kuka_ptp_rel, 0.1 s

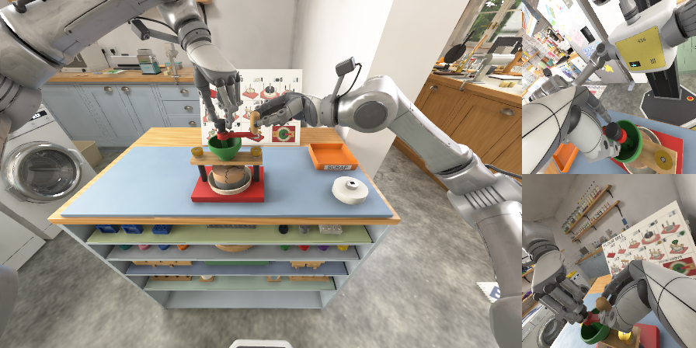R joints 61 52 -29 113 -99 48 -95, 548 13 221, -14 93 -34, 99 15 0, 17, tips 15 31 134, 26 65 135, 7 63 135, -11 47 60. L joints 100 56 -56 92 144 -95 -57, 532 101 225, 0 0 -100, 64 77 0, 23, tips 14 -23 134, 16 -79 136, 7 -47 80, -11 -43 71. Torso joints 554. Camera 141 1 384, 77 1 -63, 2 -100 0

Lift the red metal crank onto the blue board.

R: GRIP(2.3)
L: GRIP(19.9)
L: SET_thumb({thumb_x 0.8, thumb_y -2.9, thumb_z 0.0})
L: SET_index({index_x 0.1, index_y 3.0, index_z 0.0})
